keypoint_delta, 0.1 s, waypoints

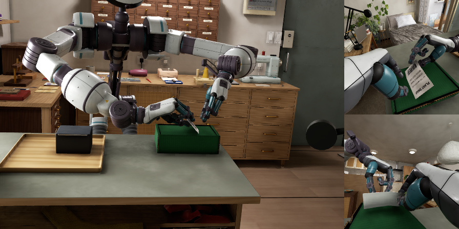R 82 380 1431, 81 51 27, 58 -72 -38, 0, tips 22 46 152, 24 72 154, 9 56 78. L 149 375 1500, -40 91 -6, -10 3 99, 15, tips 21 -33 153, 23 -82 155, 8 -55 93. Base. Camera 1361, 1 24 97, 100 -6 0

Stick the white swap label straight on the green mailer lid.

R494507499501500500501500500t500499500i500500500m500499501 L495495503502500490500500510t500492500i500505500m500500500 B500500500
